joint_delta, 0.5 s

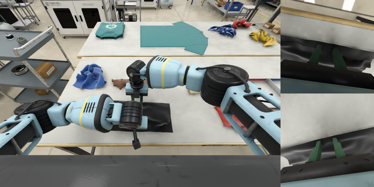R joints 101 2 -101 63 -86 79 64, 506 17 837, -16 1 -99, -6 -100 0, 33. L joints 80 20 -87 117 51 -96 91, 360 27 835, 17 -1 -99, 5 100 0, 34. Torso joints 451. Base. Head 0 52. Camera 162 0 1358, 62 0 -79, 0 -100 0

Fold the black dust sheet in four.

R494496498490497496495500 L497500497495495505497500 B500500500 E500500
